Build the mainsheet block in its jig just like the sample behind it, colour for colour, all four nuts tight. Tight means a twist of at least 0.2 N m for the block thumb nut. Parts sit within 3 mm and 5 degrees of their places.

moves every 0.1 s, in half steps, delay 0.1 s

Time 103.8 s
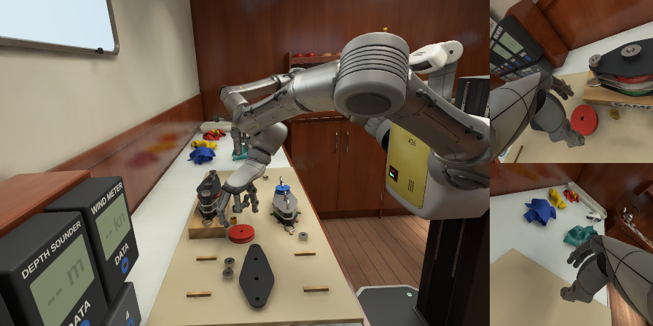C518 R488584543500600500501500600052t513517634i526585636m507585635r489543571e559517563 L491592417500600500577500564084t510499634i526399635m507399635r489456571e551506364

L502532501t501496500i500505500m500505500
L501546498m500505500
L502548499t501496500i500505500m500505500
L502538499t501496500i500505500m500505500
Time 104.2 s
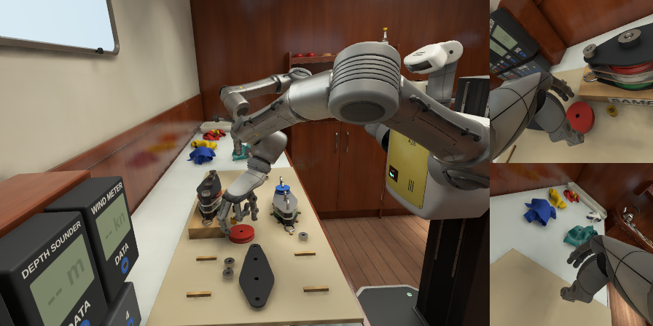C518 R487584543500600500501500600052t513517634i526585636m507585635r489543571e558517563 L490600417500600499577500564076t511496634i526404635m507404635r489456571e548509365

R502498499 L502526499t501496500i500505500m500505500
L502512499t501496500i500505500m500505500
Lt501496500i500505500m500505500
Lt500501500i500499500m500501500
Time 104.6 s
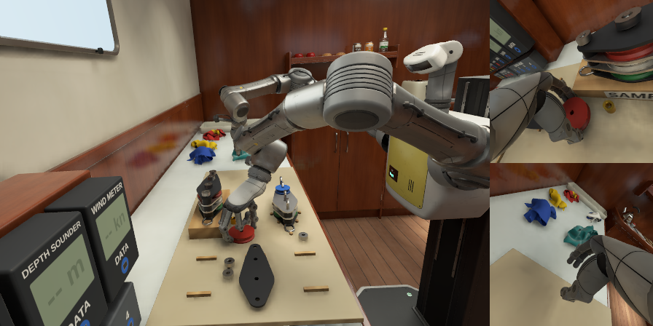C518 R487584543500600500501500600052t513517634i526585636m507585635r489543571e558517563 L490605417500600500577500564066t512492634i526410635m507410635r489456571e546512366

Lt500492500i499503500m500503499r500500499
Lt501483499i499507500m500507499r500500497
L502496499t501476498i499511499m500510498
L504476499t501478498i499511499m500510498r500500497
L509452505500502500500t501477497i499513499m500512498r500500497e515476500
L529436521500510500500t501477497r500500497e523462501
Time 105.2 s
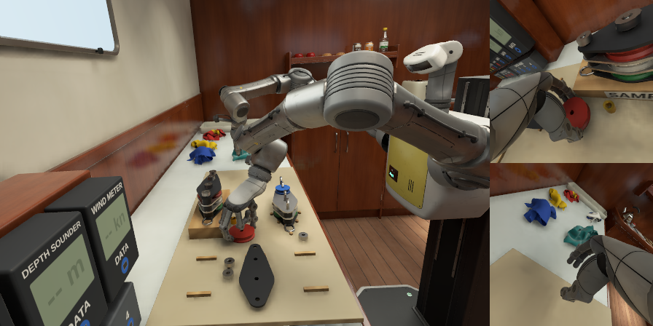C518 R487584543500600500501500600052t513517634i526585636m507585635r489543571e558517563 L491603417500600500577500564063t512490634i526410635m507410635r489456568e547511365

L552430536500518500500t501477497i499512499r500500497
L569438550500524500500t501477497r500499497
L577452558500528500500t501477497r500499497
L580460561501532498500t501477497r500499497
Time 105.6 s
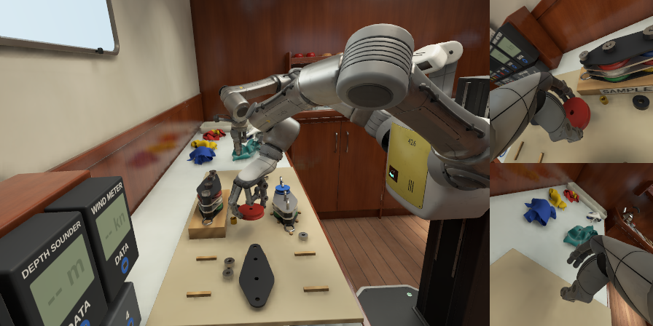C518 R488584543500600500501500600052t513517634i526585636m507585635r489543571e559517563 L500590424499600500584501554063t512489634i526411635m507410635r489456565e553502365

L580460561501532498500t501477497r500499497
L582462560501530498500t501477497e517468520
L577468556501526498500t501477497r500499499e515470525
L556494542501518498500t501477497r500499499
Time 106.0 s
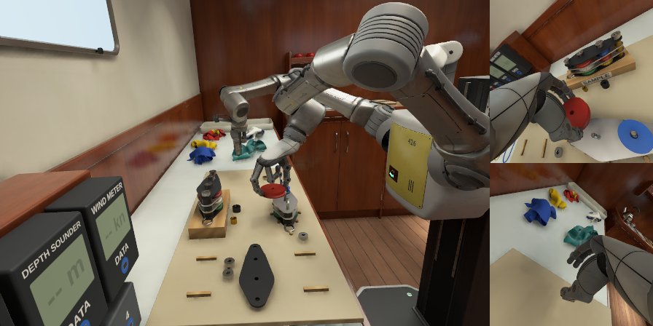C518 R487584543500600500501500600052t513517634i526585636m507585635r489543571e558517563 L517582437499600500594501533063t512489634i526411635m507410635r489455561e557495368

L532518524501510498500t501477497
L512520508t501477497
Lt501477497
Lt501477497
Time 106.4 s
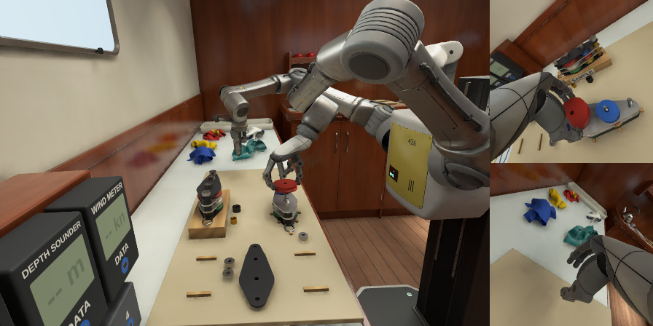C518 R487584543500600500501500600052t513517634i526585636m507585635r489543571e558517563 L525583444500600499597500525063t512489634i526411635m507410635r489454560e557493373

Lt501477497
Lt501477497
Lt501477497
Lt501477497
L501498496t501477497
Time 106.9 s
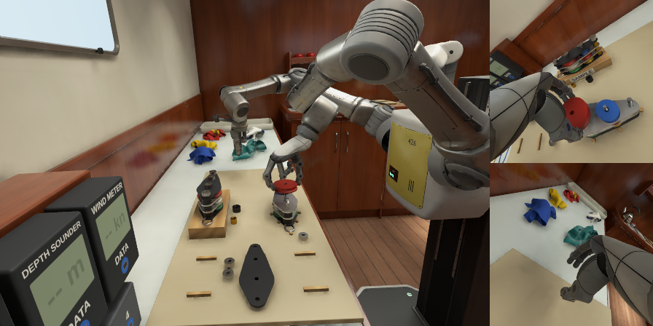C518 R487584543500600500501500600052t513517634i526585636m507585635r489543571e558517563 L525583444500600500597500525063t512489634i526411635m507410635r489454560e557493373

Lt501477497
Lt501477497
Lt501477497
Lt501477497
L502500499t501477497
L500502500t501477497
L500504500t501477497
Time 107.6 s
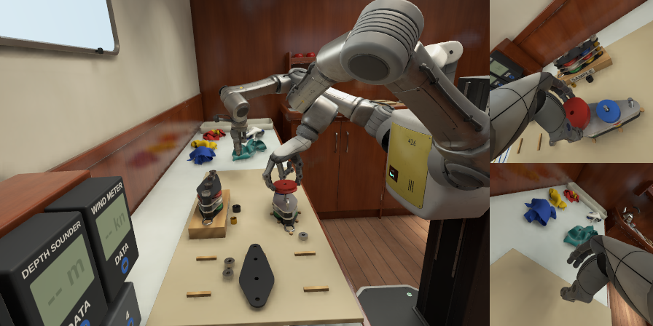C518 R487584543500600500501500600052t513517634i526585636m507585635r489543571e558517563 L525583443500600500597500525063t512489634i526411635m507410635r489454560e557494373

L501508498t501477497
L502510499t501477497
L502510499t501477497
L502508499t501477497
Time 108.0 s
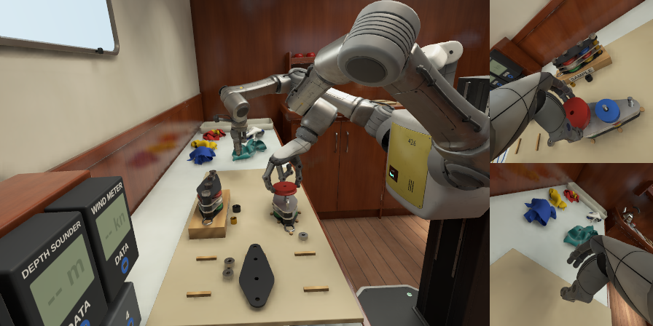C518 R487584543500600500501500600052t513517634i526585636m507585635r489543571e558517563 L525585444500600500597500525063t512489634i526411635m507410635r489454560e556494373

Lt501477497
Lt501477497
Lt501477497
Lt501477497
L501502498t501477497
L501516498t501477497
